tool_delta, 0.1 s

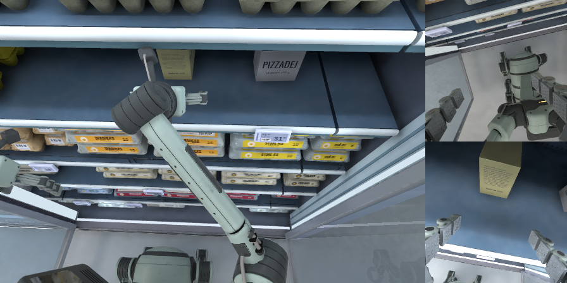R -97 438 364, 3 72 69, 100 0 -4, 116. L -454 568 173, 0 100 0, 100 0 -4, 116. Camera 1687, -2 88 48, 100 2 0

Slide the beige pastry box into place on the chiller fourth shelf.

R533498525500516500500 L500500500500500500500
